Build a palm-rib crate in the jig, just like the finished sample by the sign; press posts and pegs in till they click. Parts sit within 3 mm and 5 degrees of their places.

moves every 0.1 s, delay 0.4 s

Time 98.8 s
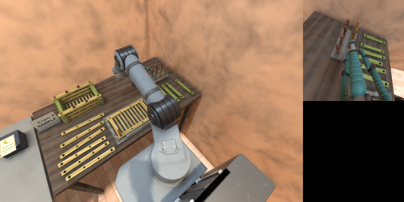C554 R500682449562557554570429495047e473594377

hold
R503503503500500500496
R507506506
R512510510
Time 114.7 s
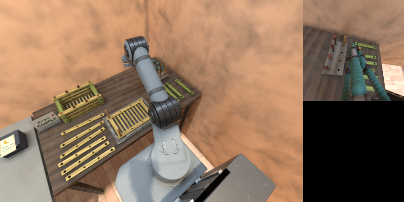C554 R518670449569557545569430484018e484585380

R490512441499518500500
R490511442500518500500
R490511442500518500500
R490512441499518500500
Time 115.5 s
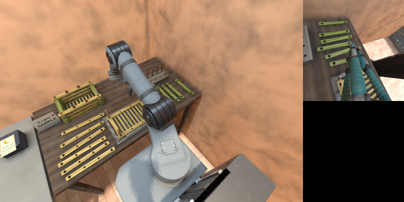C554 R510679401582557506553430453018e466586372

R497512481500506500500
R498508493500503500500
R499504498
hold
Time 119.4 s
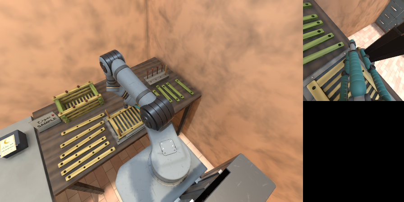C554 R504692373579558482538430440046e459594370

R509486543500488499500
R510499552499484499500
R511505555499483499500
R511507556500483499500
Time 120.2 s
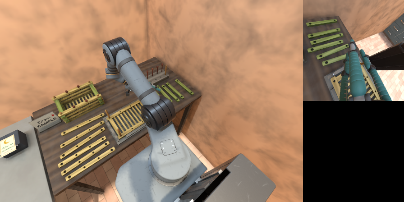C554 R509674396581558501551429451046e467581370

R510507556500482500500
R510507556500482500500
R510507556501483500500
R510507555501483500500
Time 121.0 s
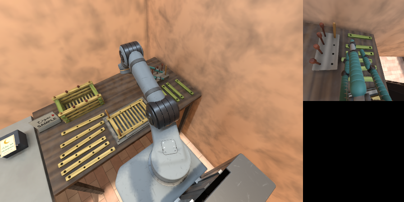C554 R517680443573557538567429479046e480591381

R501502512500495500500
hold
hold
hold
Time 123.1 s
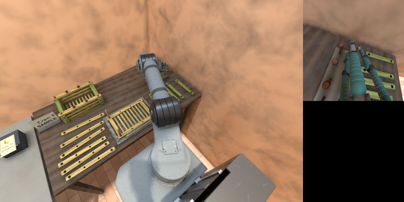C554 R531691474561557555571429496042e496611390

hold
hold
hold
hold
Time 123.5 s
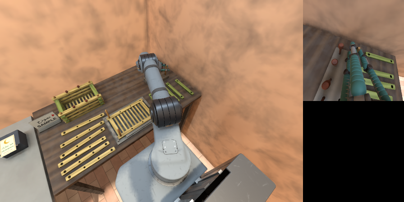C554 R531691474561557555571429496026e496611390

hold
hold
R500499500
R500492500
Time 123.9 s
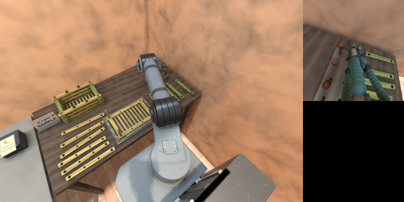C554 R531691474561558555571429496019e496611390

R500483500
R499469498
R496460494
R487464482500505500500
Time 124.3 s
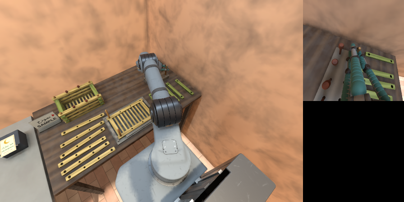C554 R531691474561558555571429496018e496610390

R478476469500510500500
R469490462499513499500
R467500458499514499500
R467505456500514499500
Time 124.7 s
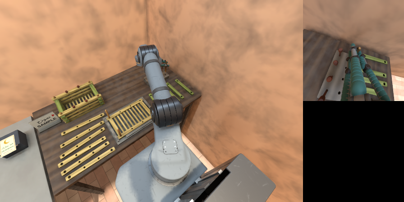C554 R530677472561557555571430495018e496599388

R468505456500514499500
R468505456499514500500
R467505456499513500500
R467505455499513500500
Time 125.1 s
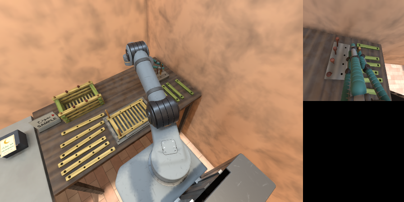C554 R518674456569558543569430483018e485592384

R467505455500514500500
R467505456500514500500
R467505456499513500500
R467505456499513500500
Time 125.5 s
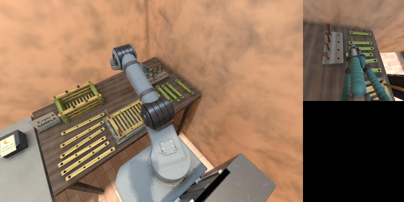C554 R504675438576557530565429471018e471593379

R469506457500513500500
R475514465500511500500
R483522476500507500500
R492523488499504500500
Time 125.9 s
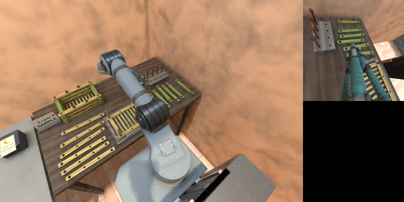C554 R490677419580558515558429459018e459596373

R497518497
R500510500
hold
hold
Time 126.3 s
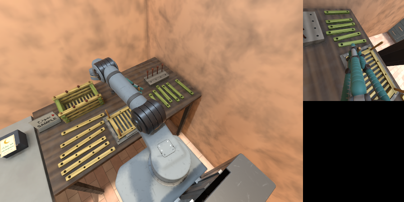C554 R481684406582557504552429452018e451603368

hold
hold
R500501500
R500503501501500500500
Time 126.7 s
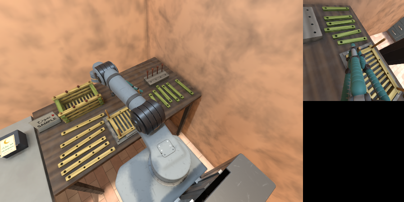C554 R480687406582557503552429452018e450608368

R500505501
R499506501
R500506500
R500505500
R500505500
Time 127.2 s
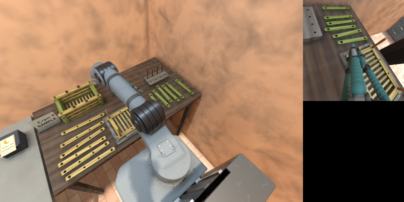C554 R480688406582557503551430451018e450608368

R500505500
R500506500
R499506500
R499505500
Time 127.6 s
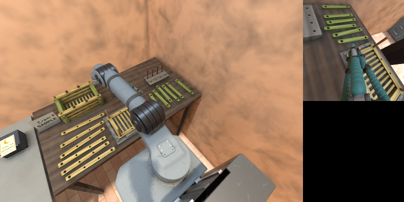C554 R480690406582557503551430451018e449611368

R500504500
R500504500
hold
hold
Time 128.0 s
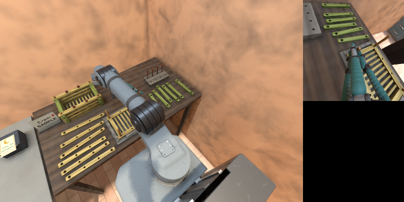C554 R480693406582557503551429451018e449613368

R500500500
hold
hold
hold
R499500500500500500529
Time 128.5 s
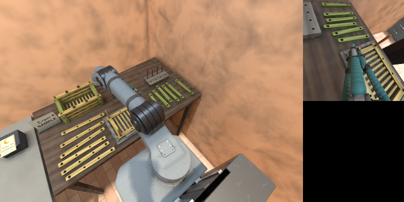C554 R480694406582558503552430451018e449614369

hold
hold
hold
hold
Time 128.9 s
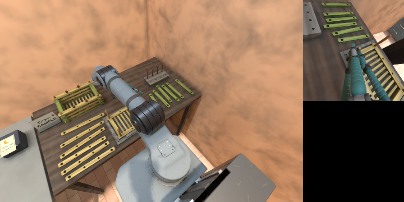C554 R481693406582558503552430451018e449614368

hold
hold
R500495500
R500489500
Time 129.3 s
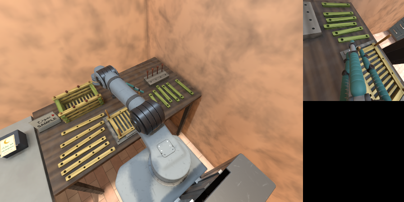C554 R480693406582558503552430451046e449614368

R500478500500500502500
R500468500500500506500
R503466500500501511500
R507469498499502515500
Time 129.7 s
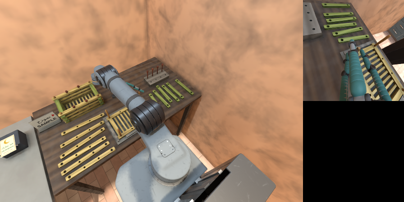C554 R480692406582558503552430451047e449613368

R515479497499502518500
R523491496499501518500
R528502495499502518500
R528508494499502518500
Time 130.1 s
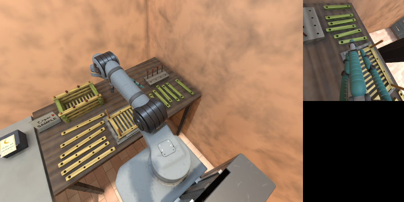C554 R481680406574567504560436451047e453596369

R528511495499502518500
R527512495500501518500
R527513495500501518500
R526515495499501519500
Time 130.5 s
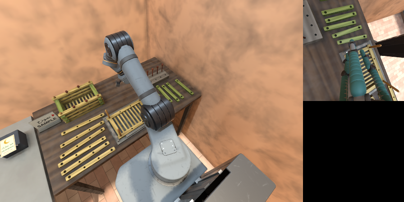C554 R491677404554584502574454450047e470574369

R522520496499501519500
R517524497499501518500
R509527499499501517500
R502529500499501515500
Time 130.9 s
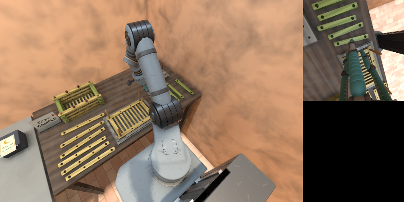C554 R502682402531595501582474449047e490564369

R499526501500500509500
R499520501
R499512500
R499504500500500501500
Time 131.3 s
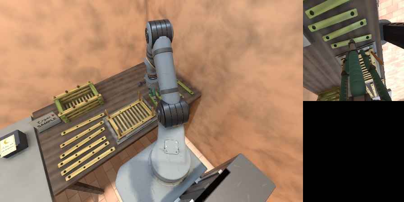C554 R508693401506600500585495448047e507565374

hold
R500500500
hold
hold
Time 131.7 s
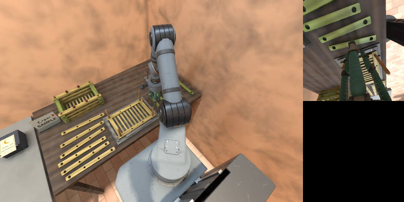C554 R508700401501600500586499448047e511571379

hold
R500505500
R500511501
R500515501
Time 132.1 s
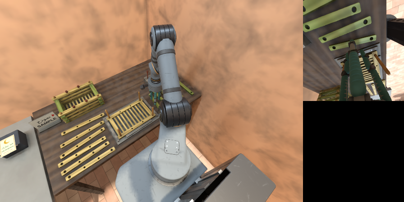C554 R508700401500600500586500448047e511572379

R500515501
R500514501
R500512500
R500511500
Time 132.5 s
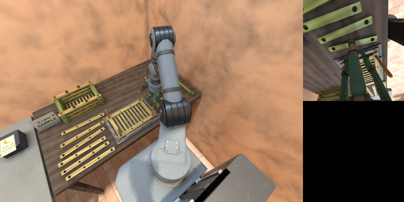C554 R508703401500600500586500448047e511573380

R500509500
R500505500
hold
hold
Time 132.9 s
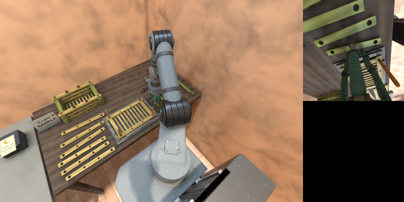C554 R508709401500600500586500448047e511579383

R500500500500500500460
R500500500500500500460
R500500500500500500460
R500500500500500500460
hold
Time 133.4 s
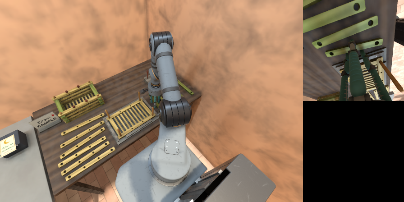C554 R508711401500600500586500448047e510581384

hold
hold
hold
R500499500
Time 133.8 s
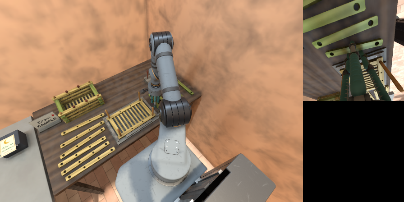C554 R508711401500600500586500448036e510581384

R500492500
R500482499
R498468498
R495456496
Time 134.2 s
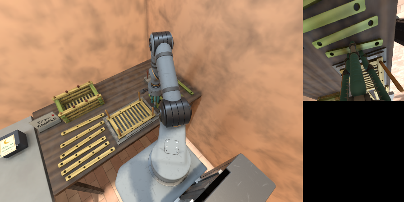C554 R508711401500600500586500448035e510581384

R486453490500497499500
R477456483500494499500
R471460479499492500500
R471465478498492500500
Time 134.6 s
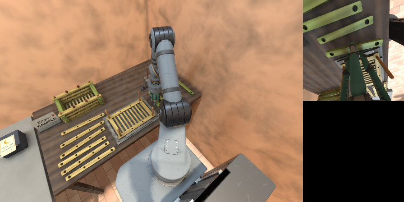C554 R507701401500600500586500448035e511574380

R477474483499494500500
R486483489499496500500
R493492495
hold
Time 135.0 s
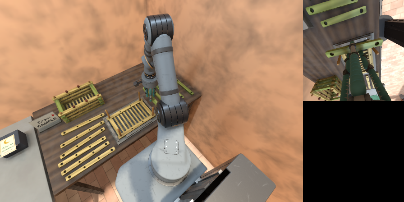C554 R498682394500600501590500456035e507558367

hold
hold
hold
R495503496
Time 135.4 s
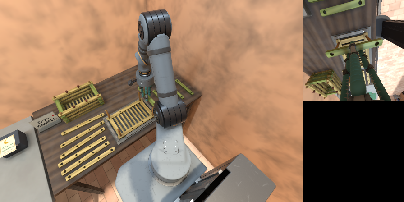C554 R492676390500600500592500460035e503553359

R490506493
R491508495
R497509499
R501511500
R501515500
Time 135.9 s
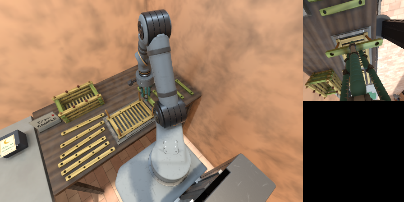C554 R492676389500600500592500460035e502553360

R500522500
R499529500
R500532501
R500532500
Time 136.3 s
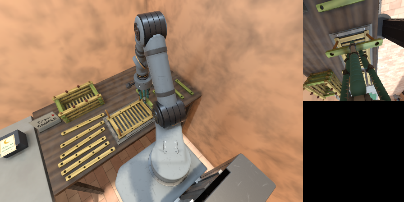C554 R490681388500600500592500460035e500555362

R500530500
R500527500
R500519500
R500510500
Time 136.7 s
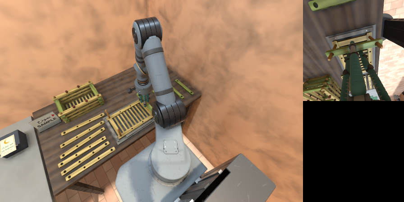C554 R490692388501600499592499460035e497563369

R500503500
hold
hold
R500501500500500500514
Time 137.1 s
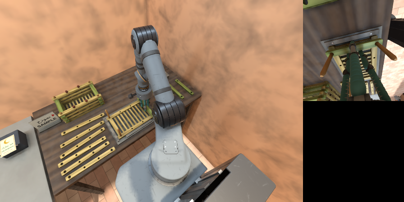C554 R490704388500600500592500460035e494572376

R500501500500500500512
hold
hold
R500499500
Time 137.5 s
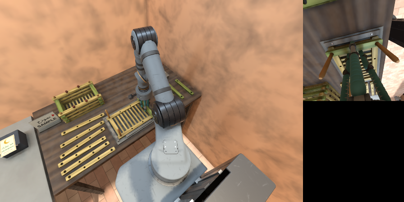C554 R490704388500600500592500460035e493573376

R500494500
R501487501
R507479506
R516476513
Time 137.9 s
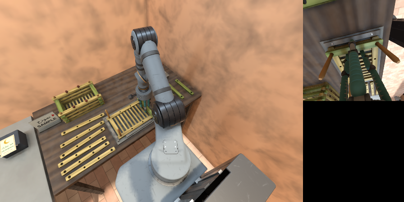C554 R490705388500600500592500460047e493573377

R527485522
R535497529
R539504532
R539504532
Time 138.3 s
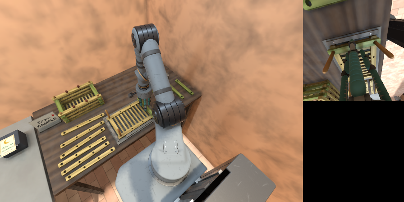C554 R491699389500600500592500460047e496569374

R536504530
R531504526
R521508517
R510511508
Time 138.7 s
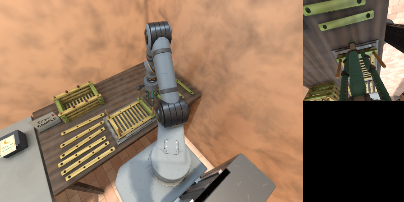C554 R504696400500600500592500460047e508568376

R502508502501501500500
hold
R500499500501500500500
hold
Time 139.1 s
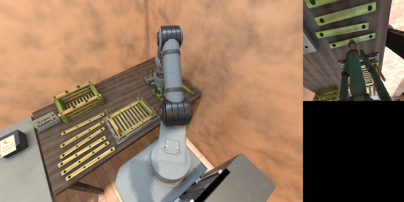C554 R517698411500600499592500460047e518574381

hold
hold
R500506500
R500511500
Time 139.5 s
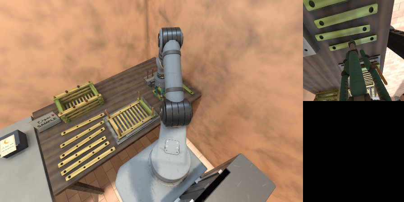C554 R518700412500600500592500460047e519575382

R500514501
R500514501
R500512500
R500511500
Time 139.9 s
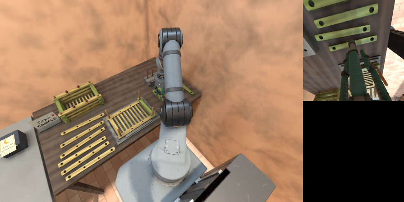C554 R518702411500600500592500460047e519576382

R500510500
R500509500
R500505501
R500502500
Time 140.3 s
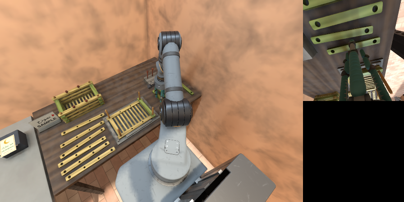C554 R518707412500600500592500460047e519581385

hold
hold
R500500500500499500460
R500500500500499500460
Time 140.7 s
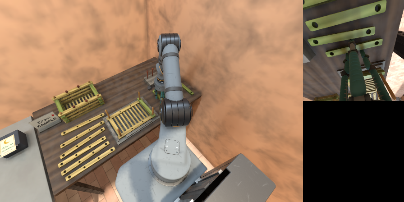C554 R518711412500600500592500460047e519584386

R500500500500500500460
R500500500500500500461
hold
hold
hold
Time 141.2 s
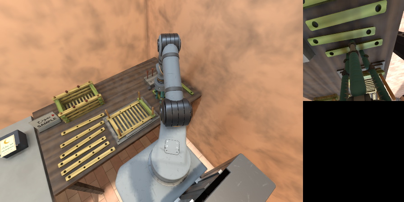C554 R518711412500600500592500461039e519584386

hold
R500498500
R500491500
R500482500
